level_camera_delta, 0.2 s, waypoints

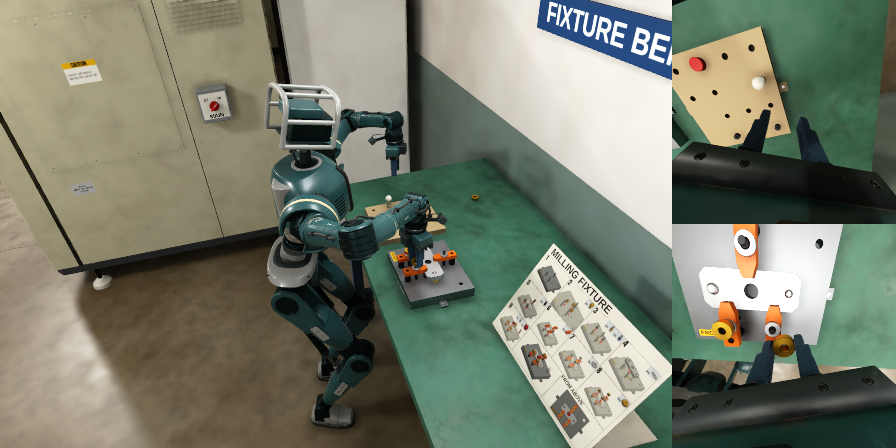R 145 956 1133, 0 100 -1, 46 0 -89, 28. L 136 922 1655, 0 100 0, 29 0 96, 38. Base. Camera 1085, -6 57 82, 99 11 0

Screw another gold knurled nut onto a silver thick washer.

R502504514501469500472 L500500500500500500500 B500501500
